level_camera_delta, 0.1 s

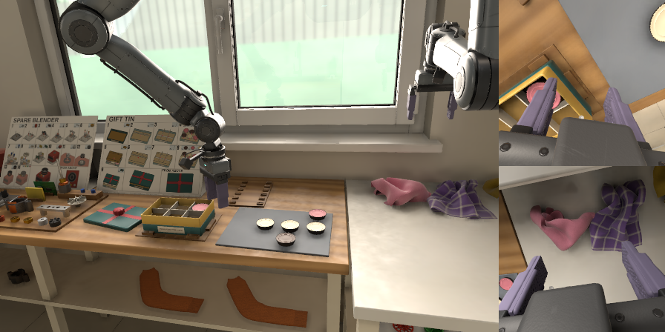R 502 214 972, 4 98 17, 97 0 -23, 94. L -115 404 889, 0 100 0, 53 0 -85, 60. Base. Camera 488, -2 33 94, 100 6 0

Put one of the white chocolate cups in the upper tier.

R500500500 L561501485500500500500 B500500500
